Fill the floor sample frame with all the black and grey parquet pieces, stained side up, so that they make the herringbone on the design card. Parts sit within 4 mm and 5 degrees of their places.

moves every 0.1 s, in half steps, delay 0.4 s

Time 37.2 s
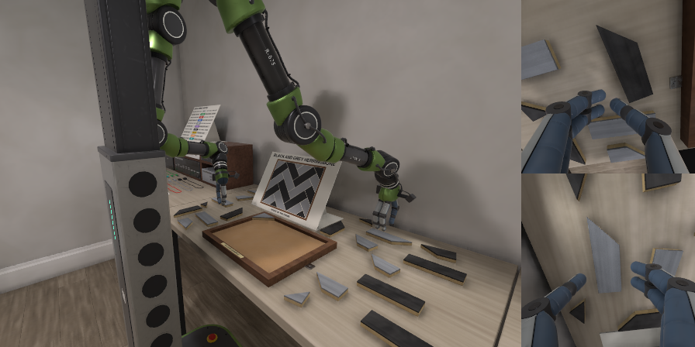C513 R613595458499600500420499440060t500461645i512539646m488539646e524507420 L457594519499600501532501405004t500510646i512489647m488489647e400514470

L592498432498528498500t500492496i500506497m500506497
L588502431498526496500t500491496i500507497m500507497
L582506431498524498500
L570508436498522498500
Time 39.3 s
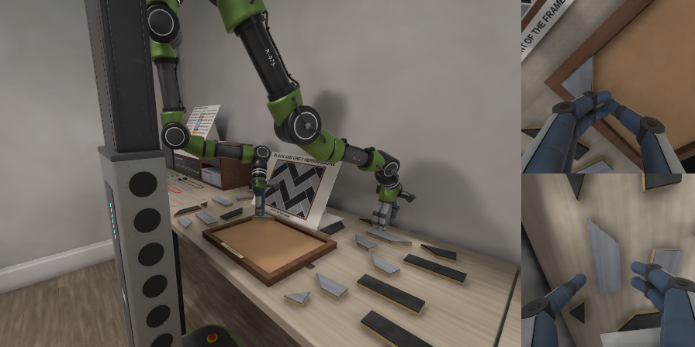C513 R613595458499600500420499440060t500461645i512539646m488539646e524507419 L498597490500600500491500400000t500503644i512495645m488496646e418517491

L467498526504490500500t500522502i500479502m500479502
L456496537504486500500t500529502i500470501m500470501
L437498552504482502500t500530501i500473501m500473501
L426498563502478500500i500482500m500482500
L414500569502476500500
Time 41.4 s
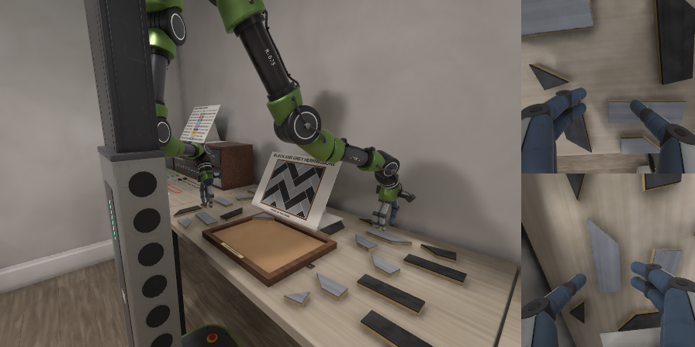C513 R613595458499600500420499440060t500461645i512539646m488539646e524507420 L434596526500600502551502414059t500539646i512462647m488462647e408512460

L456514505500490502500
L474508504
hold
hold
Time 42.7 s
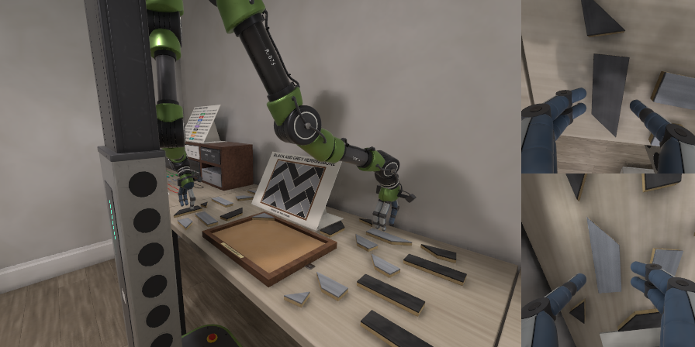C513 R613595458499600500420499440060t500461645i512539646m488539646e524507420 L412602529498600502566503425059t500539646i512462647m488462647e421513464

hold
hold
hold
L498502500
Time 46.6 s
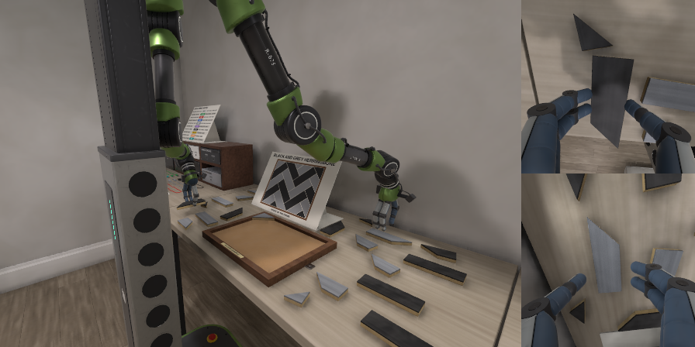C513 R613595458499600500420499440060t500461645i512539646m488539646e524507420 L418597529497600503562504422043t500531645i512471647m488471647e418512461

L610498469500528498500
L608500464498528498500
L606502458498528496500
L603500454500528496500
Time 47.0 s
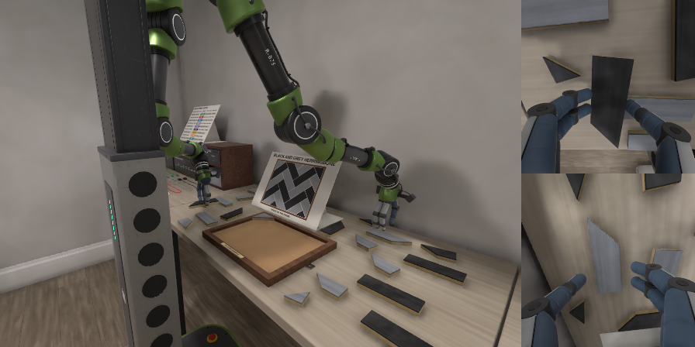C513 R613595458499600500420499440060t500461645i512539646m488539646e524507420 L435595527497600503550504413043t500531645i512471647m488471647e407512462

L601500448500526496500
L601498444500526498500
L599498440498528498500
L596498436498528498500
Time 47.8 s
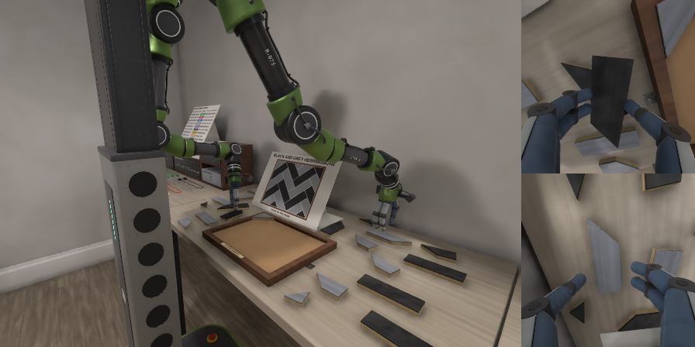C513 R613595458499600500420499440060t500461645i512539646m488539646e524507420 L472596512499600504518504402042t500531645i512471647m488471647e401516481

L555504449498518498500
L540506462498514498500
L524508473
L511508485
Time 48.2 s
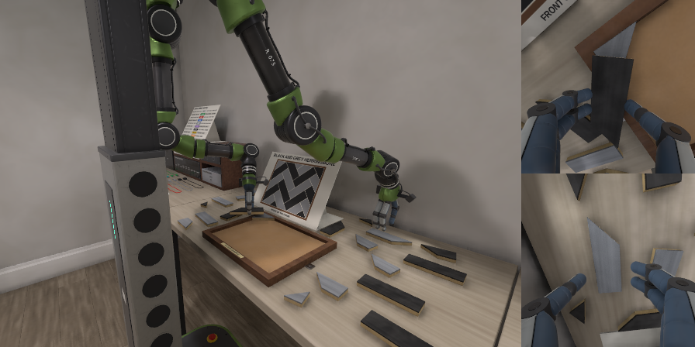C513 R613595458499600500420499440060t500461645i512539646m488539646e524507420 L488596499499600504501504400042t500531645i512471647m488471647e409517489

L504504494500502498500
hold
L498500500
hold
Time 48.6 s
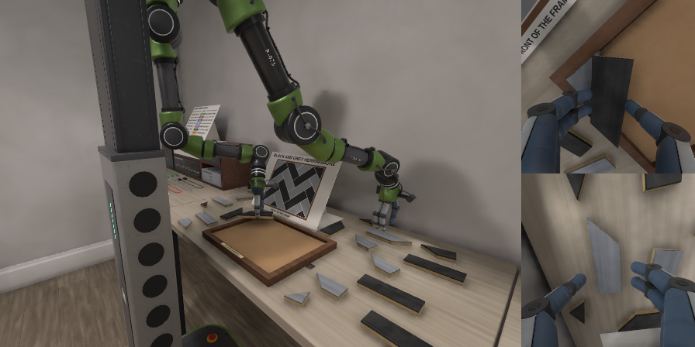C513 R613595458499600500420499440060t500461645i512539646m488539646e524507419 L496597492500600503492503400042t500531645i512471647m488471647e417517491

hold
L500502500
L500506502
L500510502
L498512502
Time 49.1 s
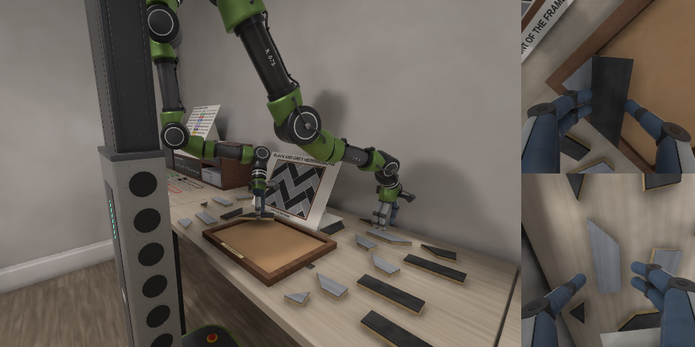C513 R613595458499600500420499440060t500461645i512539646m488539646e524507419 L497598490501600503491503400042t500531645i512471647m488471647e417517491

L498510502
L498508502
L498504500
hold
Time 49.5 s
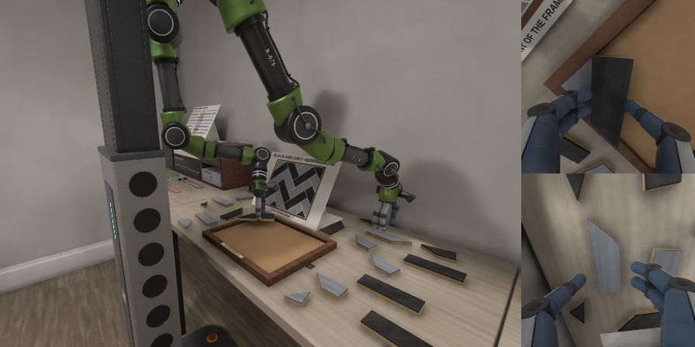C513 R613595458499600500420499440060t500461645i512539646m488539646e524507419 L498599491501600503491503400042t500531645i512471647m488471647e418517491

hold
Lt500496499i500504499m500504499
Lt500501500i500501500m500501500
Lt500502500i500498500m500498500
L498500500t500502500i500497500m500497500
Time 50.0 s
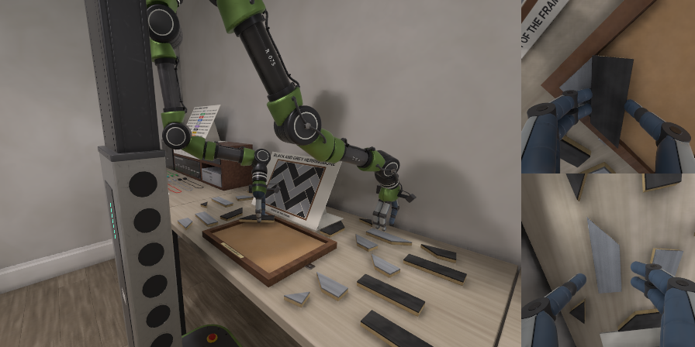C513 R613595458499600500420499440060t500461645i512539646m488539646e524507419 L498601491501600503491503400043t500531645i512471647m488471647e419517491

Lt500502500i500496500m500496500
hold
Li500497500m500497500
hold
Li500498500m500498500
hold
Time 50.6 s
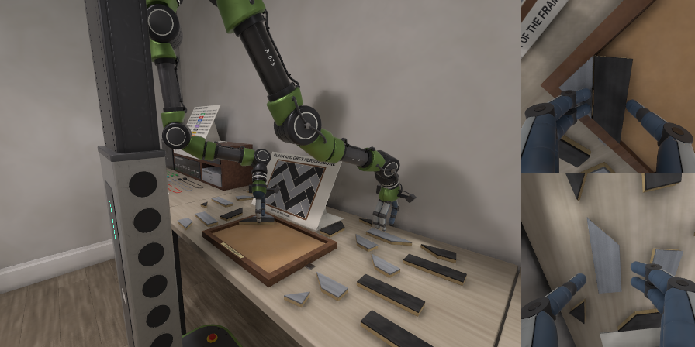C513 R613595458499600500420499440060t500461645i512539646m488539646e524507420 L498601491501600503491503400048t500534645i512468646m488468646e419517491

hold
L498498500t500504500i500494500m500494500
L498496500i500493500m500493500
L498490502498500502500t500504500i500495500m500495500
L496484502i500499500m500499500
L492480506500496500500i500501500m500501500
L485480513500492500500i500502500
L473484522500486500500
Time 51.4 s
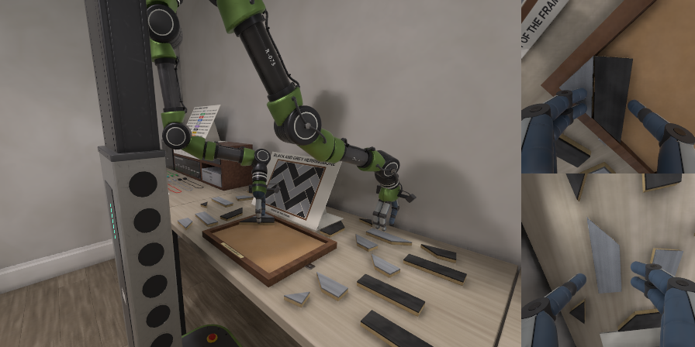C513 R613595458499600500420499440060t500461645i512539646m488539646e524507420 L498600491501600503491503400057t500537645i512462646m488462646e419517491

L462486532500480500500m500501500
L450490543500472500500
L443494553500464500500
L439498560502460500500
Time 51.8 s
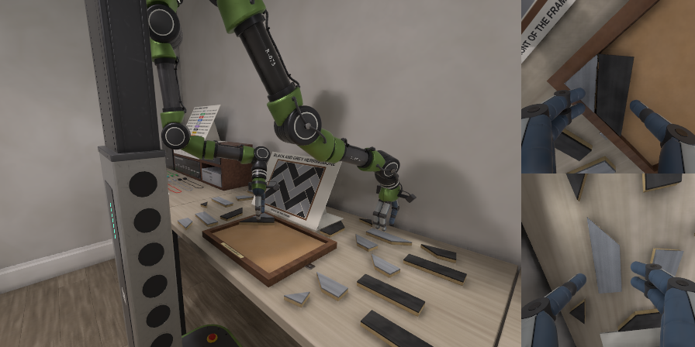C513 R613595458499600500420499440060t500461645i512539646m488539646e524507419 L497598492500600502492502400060t500539645i512461646m488461646e417517491

L440498566502456500500
L444500567502456500500
L448502567502456502500
L452502567502456502500
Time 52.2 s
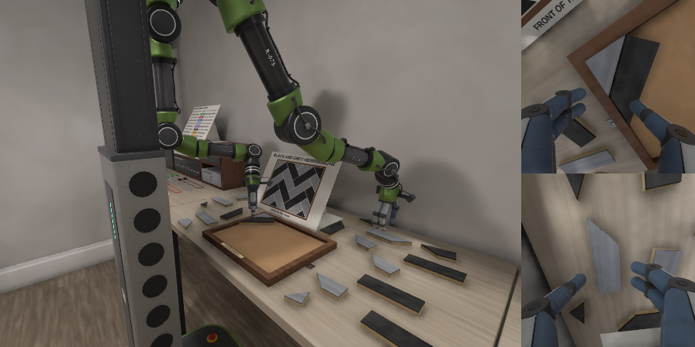C513 R613595458499600500420499440060t500461645i512539646m488539646e524507419 L489596499499600502509502400059t500539645i512462646m488462646e409517488

L454500567502456500500
L460500566502456500500
L466502566502456500500
L470500568502456502500
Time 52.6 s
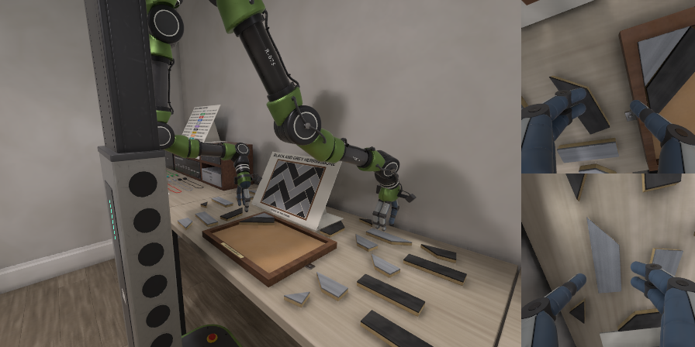C513 R613595458499600500420499440060t500461645i512539646m488539646e524507420 L479596511499600502535502406059t500539645i512462646m488462646e403516483

L472500570502456502500
L478498571502456502500
L482498571500456500500
L488498569500456500500
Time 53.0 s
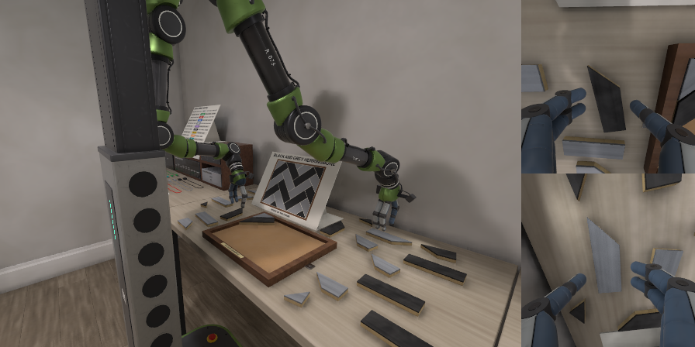C513 R613595458499600500420499440060t500461645i512539646m488539646e524507420 L473596522498600502556502417059t500539645i512462646m488462646e403516479

L492498569502456500500
L496496568502456502500
L498496568502456502500
L502496568502456500500
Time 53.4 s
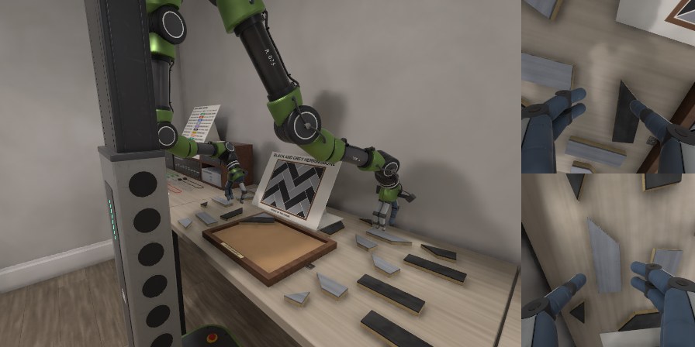C513 R613595458499600500420499440060t500461645i512539646m488539646e524507420 L469596536497600501579503438059t500539645i512462646m488462646e406516479

L508496570502456500500
L512498569502456500500
L516498569502456500500
L522502569500456500500
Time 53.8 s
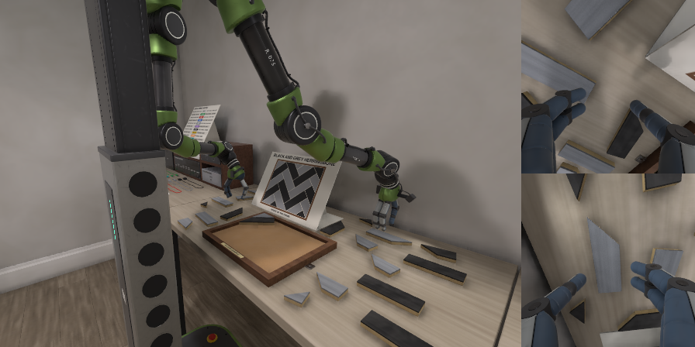C513 R613595458499600500420499440060t500461645i512539646m488539646e524507420 L468596548497600500592503462059t500539645i512462646m488462646e410517483

L526502569500456500500
L530502568502456500500
L534500568502456500500
L540498568502456500500
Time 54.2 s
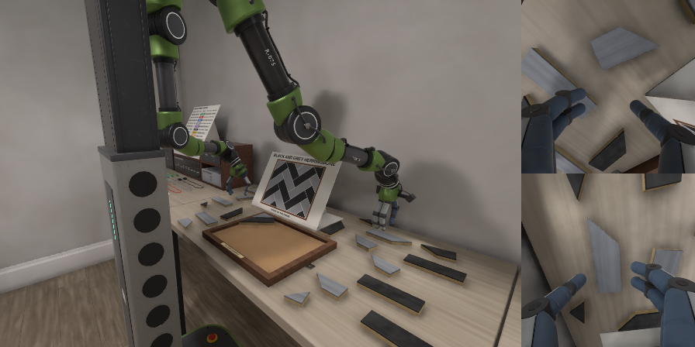C513 R613595458499600500420499440060t500461645i512539646m488539646e524507420 L470595561497600500599503489059t500539645i512462646m488462646e414517489

L546496569502456500500
L550498567502456500500
L552500567502456500500
L556502565502456500500
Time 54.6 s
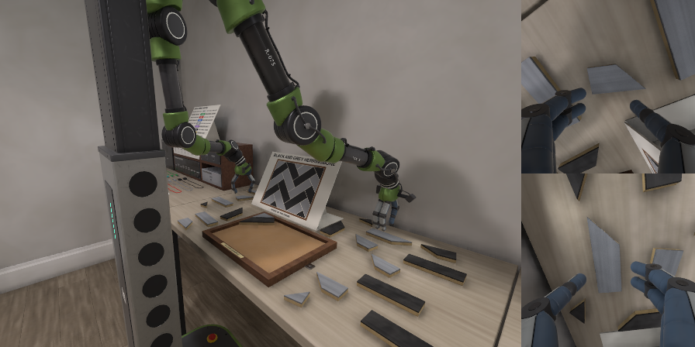C513 R613595459499600500420499440060t500461645i512539646m488539646e524507419 L474596571496600499599504513059t500539645i512462646m488462646e419517498

L556504563502460500500
L549508555502466500500
L541514548502472500500
L530516534500478500500
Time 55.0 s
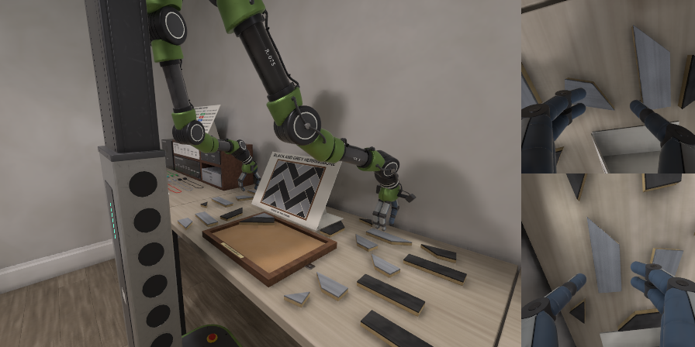C513 R613595459499600500420499440060t500461645i512539646m488539646e524507419 L484596585497600498591504542059t500539645i512462646m488462646e426515509

L521516523500484500500
L511514511
L502510504
hold
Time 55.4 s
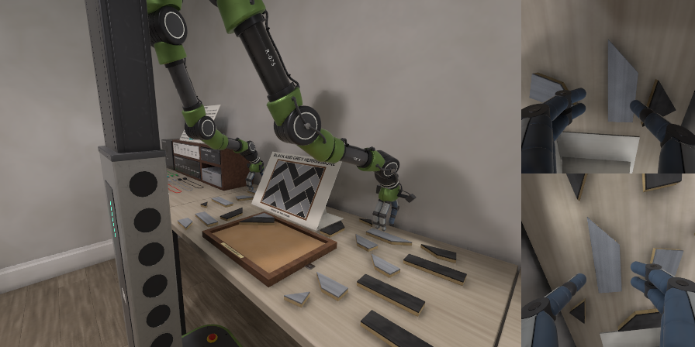C513 R613595459499600500420499440060t500461645i512539646m488539646e524507419 L493598596497600497579504562059t500539645i512462646m488462646e435510520

hold
hold
hold
hold
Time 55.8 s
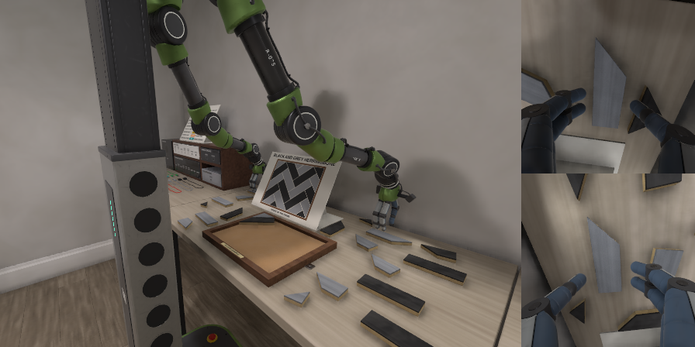C513 R613595459499600500420499440060t500461645i512539646m488539646e524507419 L496601599497600497574505567059t500539645i512462646m488462646e439507525

hold
L498498496
hold
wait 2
L500502500502500498500
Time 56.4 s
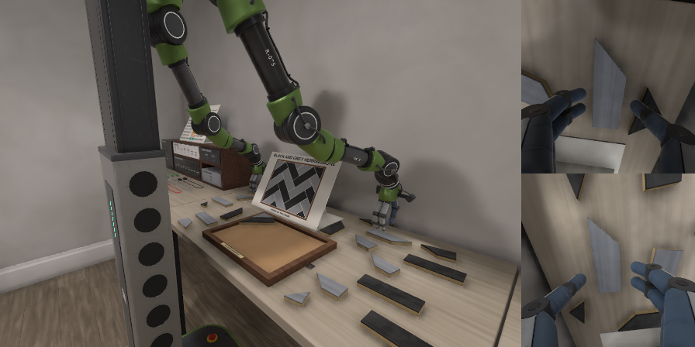C513 R613595459499600500420499440060t500461645i512539646m488539646e524507419 L496601599497600497574504567059t500539645i512462646m488462646e439507525

L500506500
L498512500
L498516498502500498500
L496518498
L496514498
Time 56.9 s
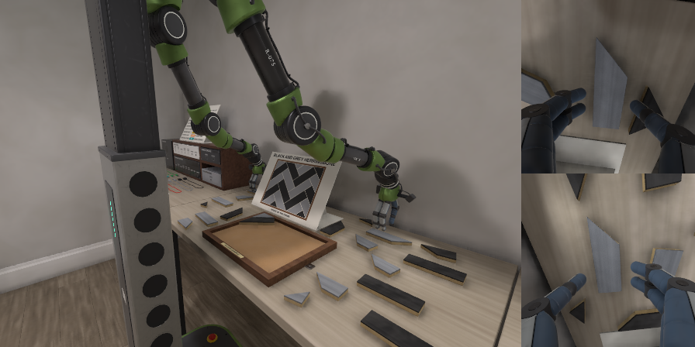C513 R613595458499600500420499440060t500461645i512539646m488539646e524507419 L496601599497600497574504567059t500539645i512462646m488462646e439507525

hold
hold
hold
L500500498
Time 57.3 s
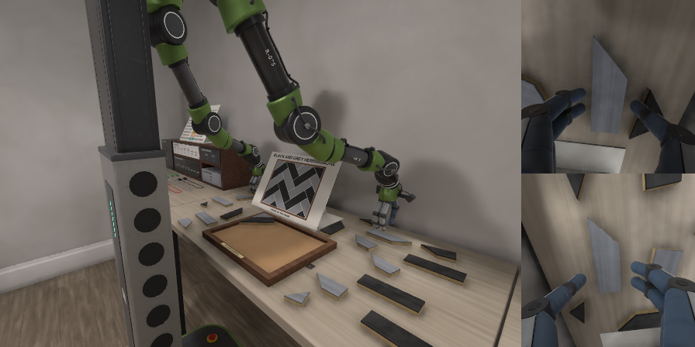C513 R613595459499600500420499440060t500461645i512539646m488539646e524507419 L496604599498600498574502567059t500539645i512462646m488462646e440506526

hold
L500500498
hold
hold
Lt500495500i500505500m500505500
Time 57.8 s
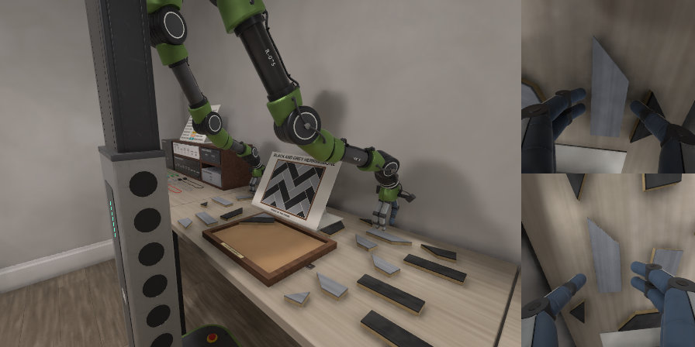C513 R613595459499600500420499440060t500461645i512539646m488539646e524507419 L496605599498600499574502567059t500539645i512462646m488462646e440506527

hold
Lt500495500i500505500m500505500
Lt500495500i500505500m500505500
Lt500495500i500505500m500505500
Lt500495500i500505500m500505500
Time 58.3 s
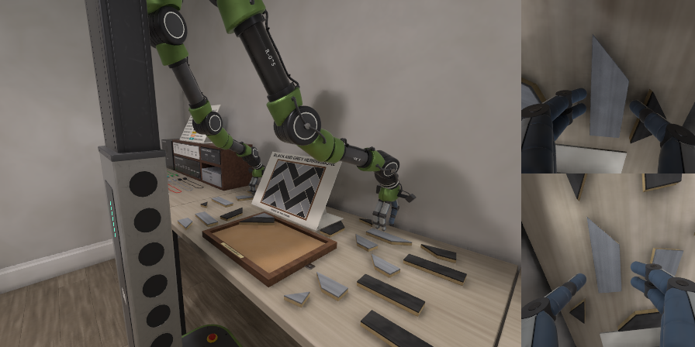C513 R613595459499600500420499440060t500461645i512539646m488539646e524507419 L496606599498600499574502567055t500537645i512464646m488464646e440506527

Lt500500501i500501500m500505500
Lt500498500i500502500m500502500
Lt500494498i500504499m500503499
Lt500490497i500507499m500505499
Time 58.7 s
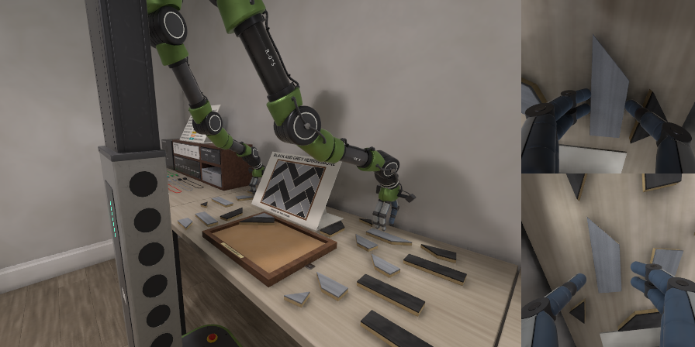C513 R613595459499600500420499440060t500461645i512539646m488539646e524507419 L496606599498600499574502567044t500531646i512469647m488469647e440506527

Lm500506499
Lt500491498i500507498m500507498
Li500508498
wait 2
L498492498
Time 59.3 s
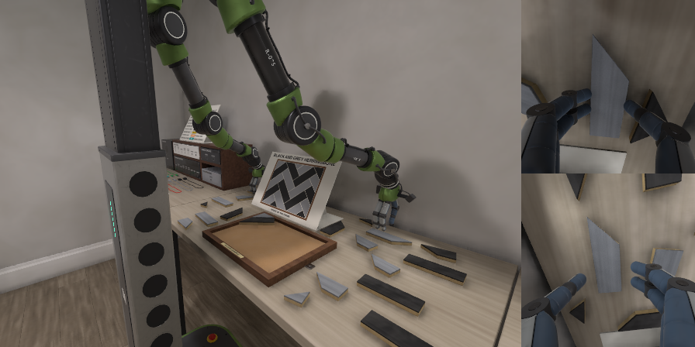C513 R613595459499600500420499440060t500461645i512539646m488539646e524507419 L496606599498600499574502567043t500530645i512470647m488470647e440506527

L498486498
L498474498500500502500
L498466496
L496460494500502502500
L491460490500508500500
L485466489500514500500
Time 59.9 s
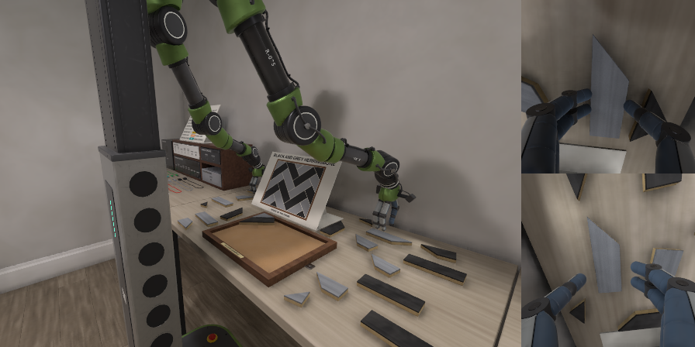C513 R613595459499600500420499440060t500461645i512539646m488539646e524507419 L496604599498600499574502567042t500530645i512470646m488470646e440506526

L481474485500522500500
L477484479498530500500
L473492476498536500500
L468498470500540500500
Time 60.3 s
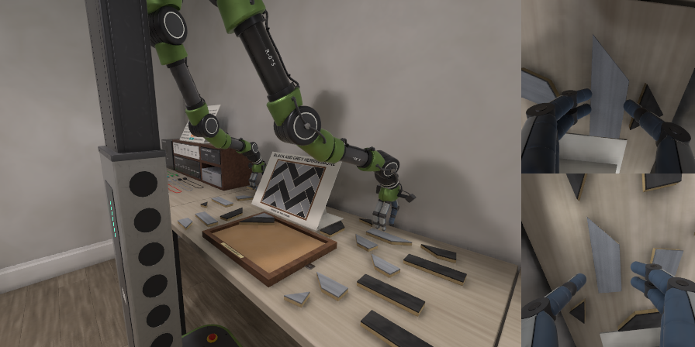C513 R613595458499600500420499440060t500461645i512539646m488539646e524507419 L496598598497600499576503565042t500530645i512470646m488470646e437508522

L466498470500544500500
L466498468500546500500
L468498468500546500500
L468500468498544500500
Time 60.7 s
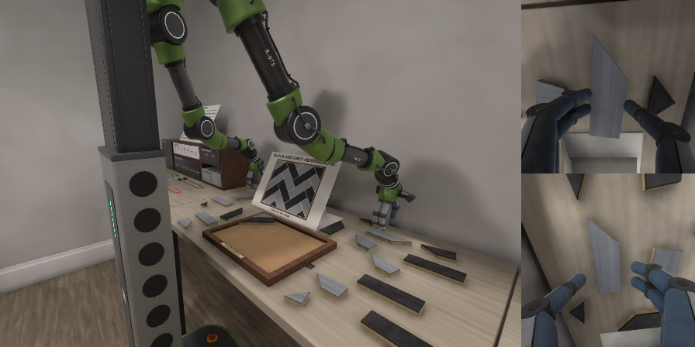C513 R613595459499600500420499440060t500461645i512539646m488539646e524507419 L491595594497600499587503550042t500530645i512470646m488470646e433511518

L468500468498544500500
L468500468498544500500
L468498468500546500500
L470498466500546500500
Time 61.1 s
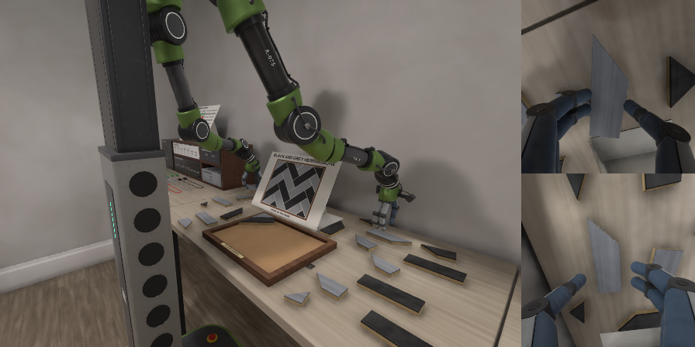C513 R613595458499600500420499440060t500461645i512539646m488539646e524507419 L486595590497600500596503527042t500530645i512470646m488470646e429513514

L472498466500546500500
L474500465498544500500
L474500465498544500500
L474500467498544500500
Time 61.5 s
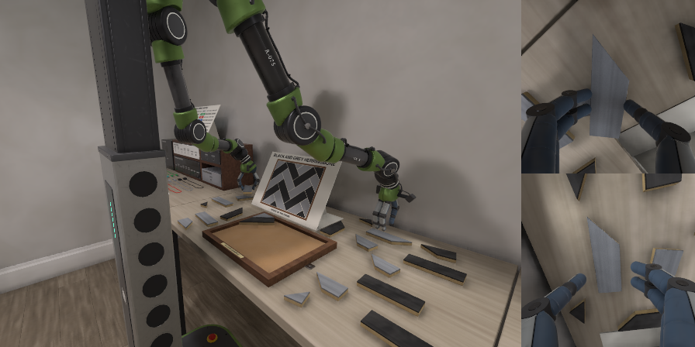C513 R613595459499600500420499440060t500461645i512539646m488539646e524507419 L481596584497600501600503500042t500530645i512470646m488470646e425514511

L474498467500546500500
L476496467500546500500
L478496467500546500500
L480498467498544500500
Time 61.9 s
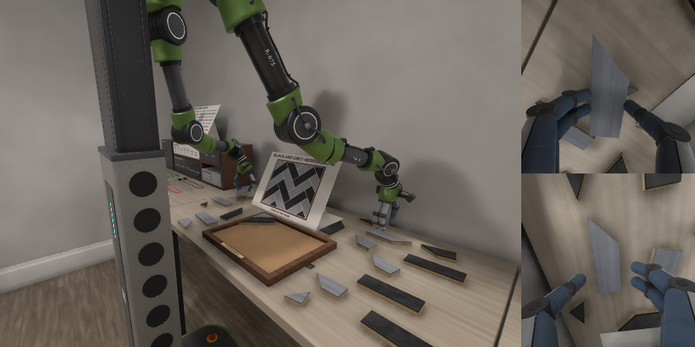C513 R613595458499600500420499440060t500461645i512539646m488539646e524507419 L476596577497600502595503469042t500530645i512470646m488470646e423515508

L480500467498544500500
L480500467498544502500
L480498465500546502500
L482498465500546500500
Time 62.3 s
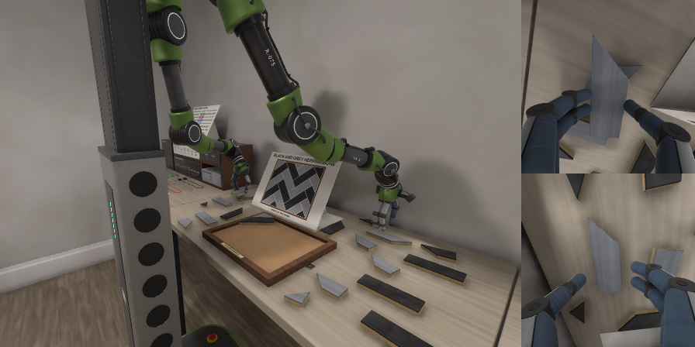C513 R613595459499600500420499440060t500461645i512539646m488539646e524507419 L472595572498600503582503443042t500530645i512470646m488470646e422516506

L482500465500546500500
L482500467500544500500
L484500467498544502500
L484500465498544502500
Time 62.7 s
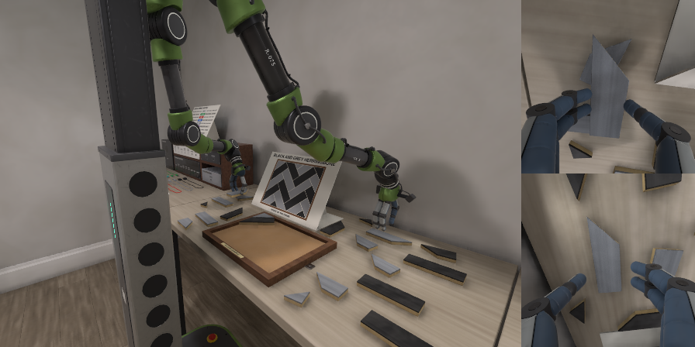C513 R613595459499600500420499440060t500461645i512539646m488539646e524507419 L469595567498600503566503425042t500530645i512470646m488470646e421516504

L488498465500546500500
L486498465502546498500
L488498465506546498500
L488500463508544498500
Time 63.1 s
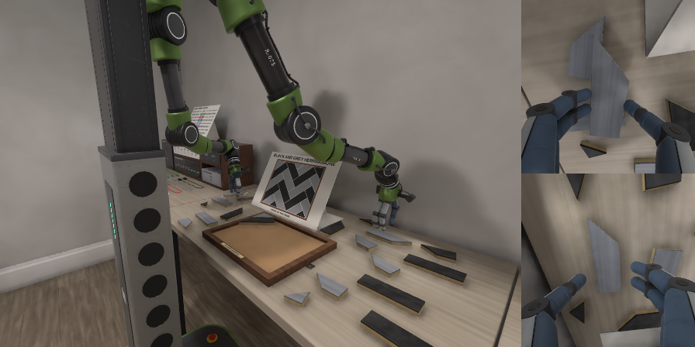C513 R613595458499600500420499440060t500461645i512539646m488539646e524507419 L466596561499600503543504410042t500530645i512470646m488470646e420516501

L490500463510544497500
L490500463510544497500
L490498465510546497500
L490498465510546497500
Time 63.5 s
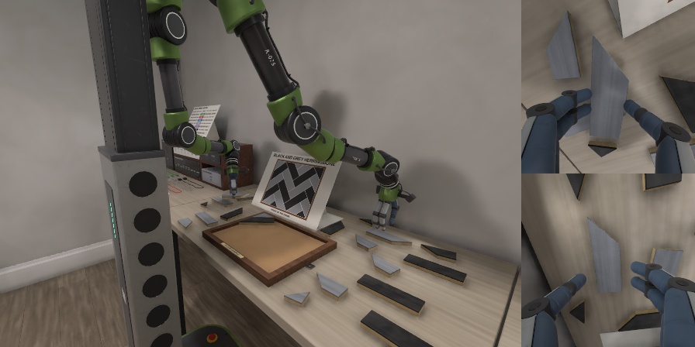C513 R613595459499600500420499440060t500461645i512539646m488539646e524507419 L463596554501600505512505401042t500530645i512470646m488470646e418517497

L492498464508544498500
L492500464508544498500
L492500466506542500500
L495500478504530500500
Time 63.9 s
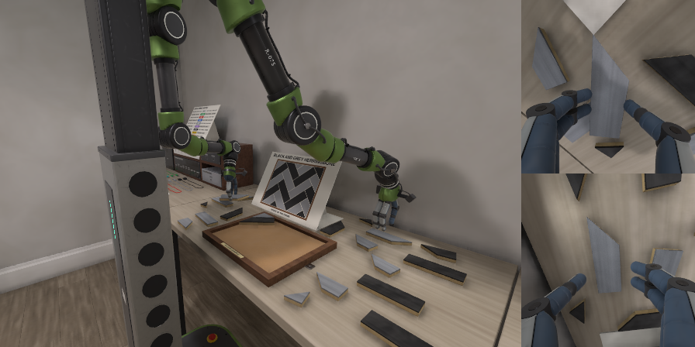C513 R613595458499600500420499440060t500461645i512539646m488539646e524507419 L462596549504599510488511401042t500530645i512470646m488470646e415517491

L497500488
hold
hold
hold
